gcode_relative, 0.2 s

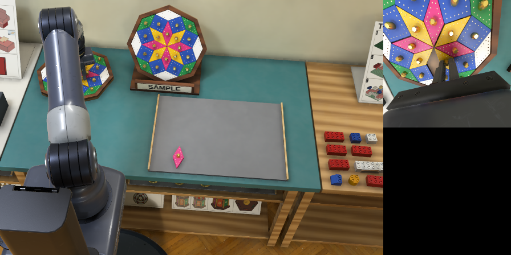R 627 133 35, 0 0 -100, 38 -92 0, 11. Base. Camera -560 -291 1296, 61 0 -79, 5 -100 4

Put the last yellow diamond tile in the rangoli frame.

G91 G1 X0.8 Y-0.8 Z-1.9 A0.0 B0.1 C-0.6 S0.0
